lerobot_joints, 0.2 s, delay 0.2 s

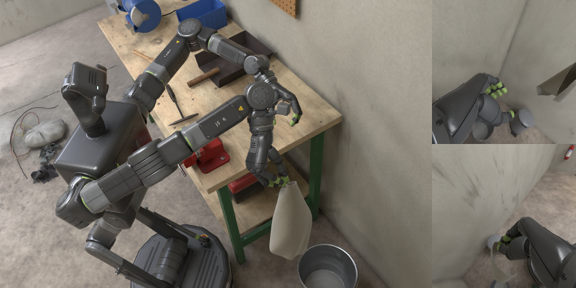R joints 126 -10 -116 35 94 -115 160, 584 -85 1320, 58 -13 -81, -45 -88 -17, 0, tips 17 40 125, 20 50 126, 2 48 126, -12 47 122, -28 49 110. L joints -55 110 54 101 133 -27 30, 522 247 1174, 6 -82 -57, -100 -7 -1, 44, tips 15 -17 124, 21 -76 125, 4 -76 125, -13 -76 121, -28 -79 109. Torso joints 353. Camera 710 -629 2144, -30 58 -76, 95 28 -16
{"right_j1.pos": 125.8, "right_j2.pos": -10.0, "right_j3.pos": -116.3, "right_j4.pos": 35.2, "right_j5.pos": 93.9, "right_j6.pos": -115.2, "right_j7.pos": 159.7, "right_grip.pos": 0, "right_thumb_x.pos": 17.0, "right_thumb_y.pos": 39.5, "right_thumb_z.pos": 124.9, "right_index_x.pos": 19.6, "right_index_y.pos": 50.4, "right_index_z.pos": 125.5, "right_middle_x.pos": 1.9, "right_middle_y.pos": 48.0, "right_middle_z.pos": 126.2, "right_ring_x.pos": -12.4, "right_ring_y.pos": 46.5, "right_ring_z.pos": 122.0, "right_little_x.pos": -27.9, "right_little_y.pos": 49.3, "right_little_z.pos": 109.6, "left_j1.pos": -55.4, "left_j2.pos": 110.3, "left_j3.pos": 54.5, "left_j4.pos": 101.0, "left_j5.pos": 133.1, "left_j6.pos": -26.5, "left_j7.pos": 29.8, "left_grip.pos": 46, "left_thumb_x.pos": 14.8, "left_thumb_y.pos": -17.0, "left_thumb_z.pos": 124.3, "left_index_x.pos": 20.8, "left_index_y.pos": -76.1, "left_index_z.pos": 125.3, "left_middle_x.pos": 3.9, "left_middle_y.pos": -76.3, "left_middle_z.pos": 125.2, "left_ring_x.pos": -12.7, "left_ring_y.pos": -76.3, "left_ring_z.pos": 121.2, "left_little_x.pos": -27.5, "left_little_y.pos": -78.8, "left_little_z.pos": 108.9, "t1.pos": 353.1}

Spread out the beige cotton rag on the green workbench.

{"right_j1.pos": 125.8, "right_j2.pos": -10.1, "right_j3.pos": -116.3, "right_j4.pos": 35.1, "right_j5.pos": 93.9, "right_j6.pos": -115.2, "right_j7.pos": 159.6, "right_grip.pos": 0, "right_thumb_x.pos": 19.3, "right_thumb_y.pos": 70.6, "right_thumb_z.pos": 109.3, "right_index_x.pos": 19.7, "right_index_y.pos": 32.9, "right_index_z.pos": 117.8, "right_middle_x.pos": 4.6, "right_middle_y.pos": 38.4, "right_middle_z.pos": 120.9, "right_ring_x.pos": -12.4, "right_ring_y.pos": 46.5, "right_ring_z.pos": 122.0, "right_little_x.pos": -27.8, "right_little_y.pos": 49.8, "right_little_z.pos": 109.6, "left_j1.pos": -55.4, "left_j2.pos": 110.3, "left_j3.pos": 54.5, "left_j4.pos": 101.0, "left_j5.pos": 133.1, "left_j6.pos": -26.5, "left_j7.pos": 29.8, "left_grip.pos": 46, "left_thumb_x.pos": 14.7, "left_thumb_y.pos": -17.1, "left_thumb_z.pos": 124.3, "left_index_x.pos": 20.8, "left_index_y.pos": -76.7, "left_index_z.pos": 125.2, "left_middle_x.pos": 4.0, "left_middle_y.pos": -77.1, "left_middle_z.pos": 125.8, "left_ring_x.pos": -12.6, "left_ring_y.pos": -76.4, "left_ring_z.pos": 121.2, "left_little_x.pos": -28.1, "left_little_y.pos": -78.1, "left_little_z.pos": 109.5, "t1.pos": 353.1}
